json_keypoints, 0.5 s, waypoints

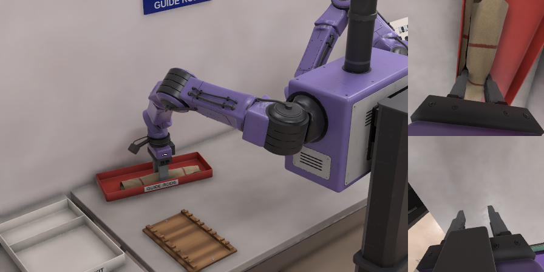R 284 -95 897, -1 0 -100, 97 -24 -1, 54. L 596 181 819, 0 0 -100, 93 -36 1, 38. Base. Camera -678 1210 1815, 64 -61 -46, -70 -72 -2
{"right": {"points": [284.5, -95.1, 1017.3, 247.8, -86.1, 897.5, 319.7, -103.6, 897.1]}, "left": {"points": [595.8, 181.3, 939.2, 623.4, 170.3, 819.4, 569.3, 191.4, 819.1]}, "base": [0.0, 0.0, 0.000]}

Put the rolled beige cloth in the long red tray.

{"right": {"points": [284.6, -95.0, 1017.3, 247.9, -86.0, 897.5, 319.9, -103.5, 897.1]}, "left": {"points": [597.6, 180.3, 939.1, 627.7, 168.2, 819.3, 568.9, 191.2, 818.8]}, "base": [0.1, 0.0, 0.000]}
